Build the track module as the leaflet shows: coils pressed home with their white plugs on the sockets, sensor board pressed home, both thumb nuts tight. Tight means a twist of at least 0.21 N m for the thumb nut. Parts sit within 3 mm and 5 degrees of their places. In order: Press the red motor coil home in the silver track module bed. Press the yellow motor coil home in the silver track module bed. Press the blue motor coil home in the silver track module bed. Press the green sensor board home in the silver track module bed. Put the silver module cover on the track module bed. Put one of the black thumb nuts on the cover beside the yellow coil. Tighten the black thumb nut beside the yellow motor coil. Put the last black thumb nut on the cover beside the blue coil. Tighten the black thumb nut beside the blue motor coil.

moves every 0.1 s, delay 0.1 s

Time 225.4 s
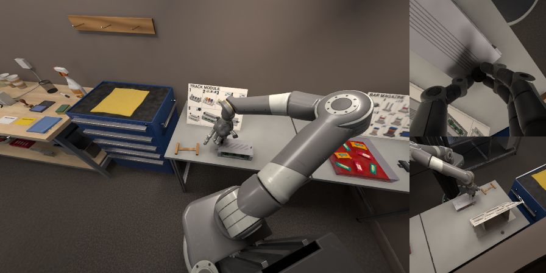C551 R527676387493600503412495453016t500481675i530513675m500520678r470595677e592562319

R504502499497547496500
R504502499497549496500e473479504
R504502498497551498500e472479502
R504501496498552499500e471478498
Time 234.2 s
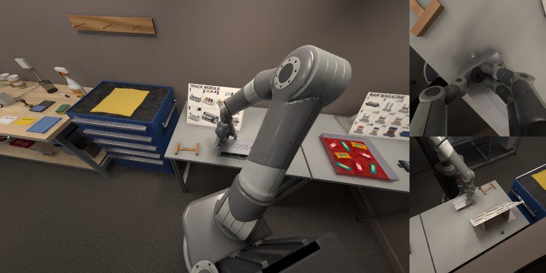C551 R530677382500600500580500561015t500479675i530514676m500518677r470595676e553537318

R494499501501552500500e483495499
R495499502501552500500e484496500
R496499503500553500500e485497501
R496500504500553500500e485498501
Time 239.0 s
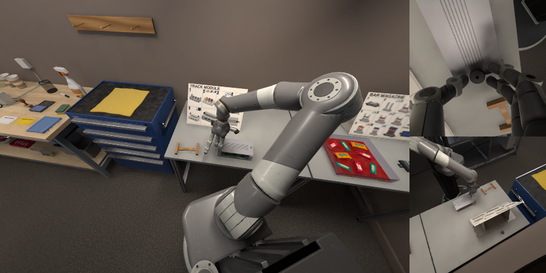C551 R525677385500600500451500413034t500470676i530527678m500527678r470624657e578552322

hold
R500500501500503500500t500505500i500494500m500495500
R500499501500505500500t500511500i500488500m500489500
R500499501500506500500t500511500i500488500m500489500
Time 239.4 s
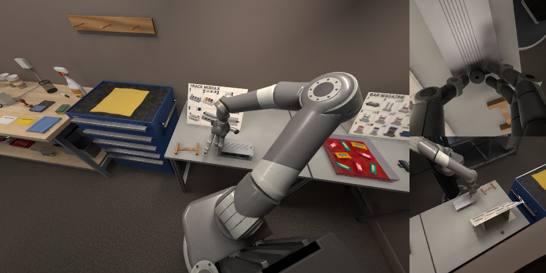C551 R525677385500600500449500414029t500472676i530524678m500525678r470624657e578552322

R500500501500509500500t500503500i500495500m500495500e501500500
R501501501500525500500t500503499i500498499m500497499
R503501502500542500500t500512495i500494497m500490496r500495504
R504500502500550500500t500520492i500487495m500484494r500493506e490492499
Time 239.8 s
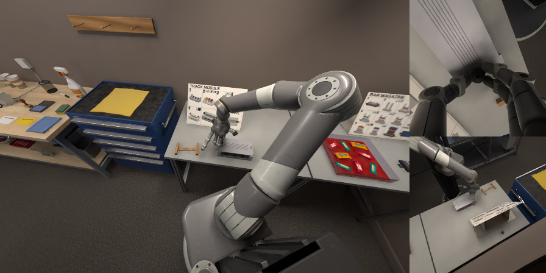C551 R526677386500600500426500432021t500476676i530516678m500520679r470624657e577552322

R504500501500552500500t500522491i500487494m500482493r500492506e490492498
R505500500500553500500i500488495m500482493r500492506e488491498
R504499499500553500500m500481493r500492506e486490497
R504499498500553500500r500492505e485490497
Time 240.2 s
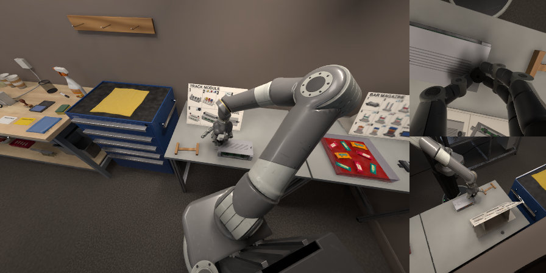C551 R528677387500600500400500506017t500479675i530512676m500519678r470615664e572548322

R503500498500553500500m500482493r500492505e485490497
R502500497500553500500r500492505
R502499496500553500500r500492504
R501500496500553500500r500492504
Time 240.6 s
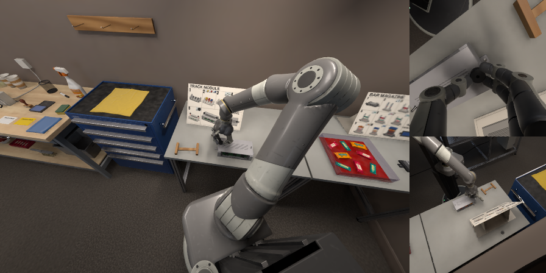C551 R530677386500600500435500576016t500479675i530512676m500518678r470605671e566543321

R500500496500553500500r500493504e485492497
R499499496500552500500
R498499496500552500500r500496503
R497499497500553500500
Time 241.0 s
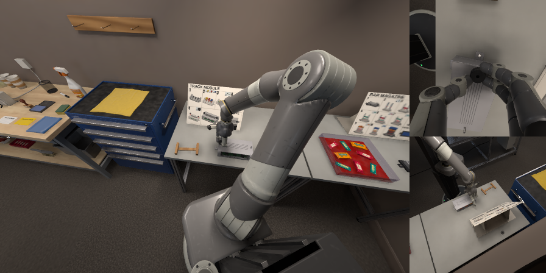C551 R530677384500600500510500599016t500479675i530512676m500518678r470597675e558539319

R496499498500553500500
R496499498500553500500e485494498
R495500499501553500500e486495498
R495500500501553500500e484495499
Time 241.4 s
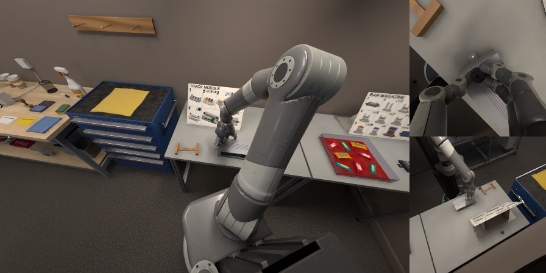C551 R530677382500600499580500561016t500479675i530512676m500518678r470595677e551536318

R495499501500553500500e484496500
R496500502500552500500e485497500
R496500502501552500500e485498500
R496500503501553500500e486498500
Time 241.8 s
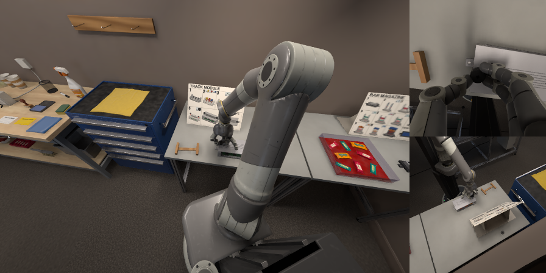C551 R528677382500600500599500485016t500479675i530512676m500518678r470595677e544535318

R497500504500553500500e486499501
R498500504500553500500e486499502
R499500505500553500500e487499502
R500500505500553500500i500490496r500500499e488500502
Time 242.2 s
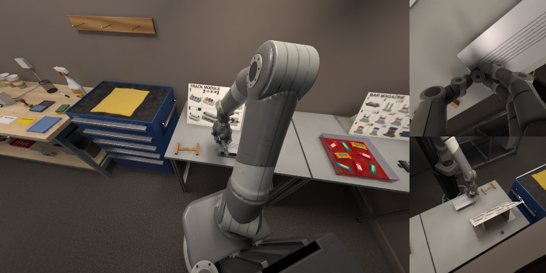C551 R526677382500600500557500418016t500479675i530512676m500518678r470595677e538534318

R501500504501539499500e491500501
R502500502501517499500
R502500500500504500500
hold
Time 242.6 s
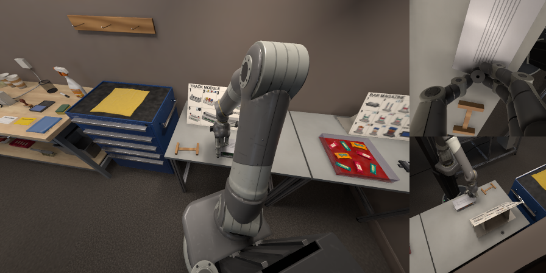C551 R525677384500600500515500401016t500479675i530512676m500518678r470595676e534534319

Ri500491497
R503500500500499500500t500509497i500495499m500491497
R503500500500497500500t500499500i500500499m500500501
R502500500501495500500t500498500i500501500m500501500e496499499
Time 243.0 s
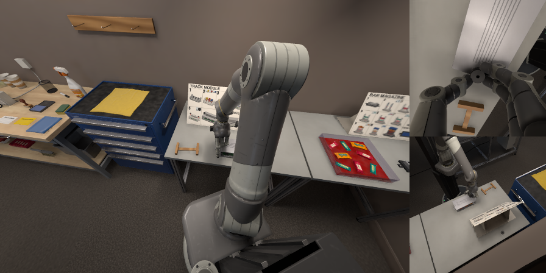C551 R525677384500600500516500401017t500478675i530512677m500519678r470595676e534534319

R502500500501494500500t500498500i500503500m500502500
R502500499500481500500t500497500i500504500m500503499
R503500497500462500500t500493499i500512500m500507499r500510495
R503500496500451500500t500492500i500511501m500507499r500516491
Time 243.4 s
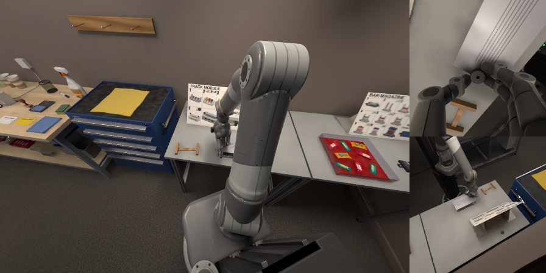C551 R526677383500600500539500408025t500474676i530516676m500523678r470595676e534534318

R503500496500447500500t500495500i500509501m500505500r500517490
R504500497500447500500t500500501i500504501m500501500r500515490
R505500499500448500500t500501500i500502501r500511492
R504500499500448500500r500509494e515502500
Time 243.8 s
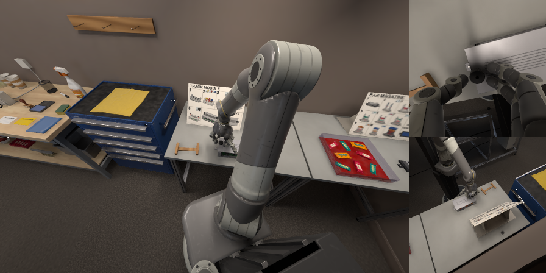C551 R528677382500600500593500464035t500469676i530526677m500528678r470615664e538534317

R504500500500448500500t500501500r500506495e517503500
R505500501500448500500r500504497e516504500
R504500502500448500500e515504501
R503500503500448500500r500504496e516504502
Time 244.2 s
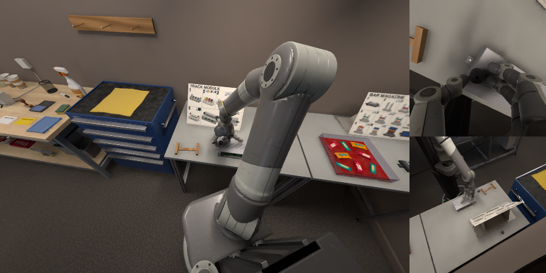C551 R529677382500600500590500543034t500470676i530527678m500528678r470622660e545535317

R502500504500448500500r500502498
R502500504499448500500r500502498
R501500504499447500500r500504497
R500500505500446500500e519508503
